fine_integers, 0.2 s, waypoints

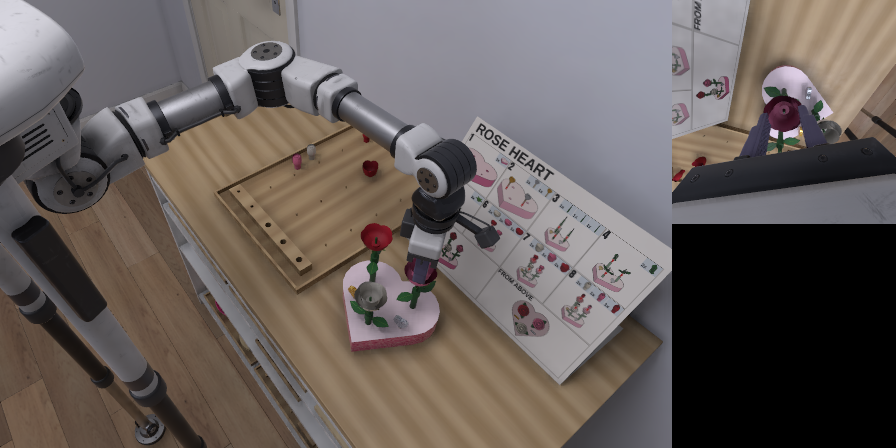R 494 -498 176, 0 0 -100, -98 -22 0, 39. Base. Camera 3 -637 858, 55 35 -76, 54 -84 0
49437,-49765,17562,-24517,19612,2,3941,0,0,0

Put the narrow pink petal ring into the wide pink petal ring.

49439,-49765,17378,-24526,19616,-4,40,-27,-15,0
